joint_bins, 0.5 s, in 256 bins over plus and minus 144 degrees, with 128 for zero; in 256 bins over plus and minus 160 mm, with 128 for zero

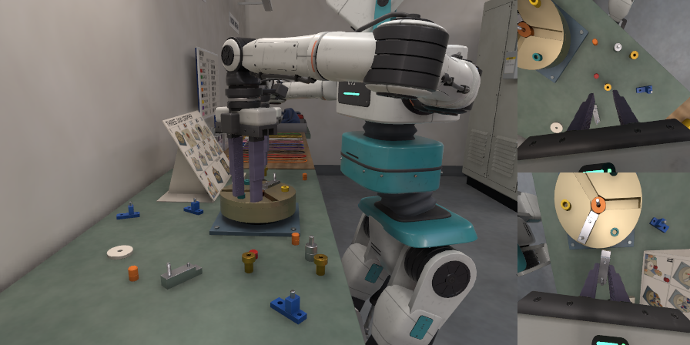R joints 83 51 -75 126 -88 100 7, 360 -193 955, 0 0 -100, 92 -40 0, 22. L joints 100 48 -91 106 -82 95 -88, 443 215 983, -1 0 -100, -56 83 1, 44. Torso joints 356. Base. Camera 509 881 1192, -13 -96 -24, -99 14 -1

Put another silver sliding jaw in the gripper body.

135 115 125 116 132 129 92 0 122 121 126 108 123 122 117 88 126 128 128 128
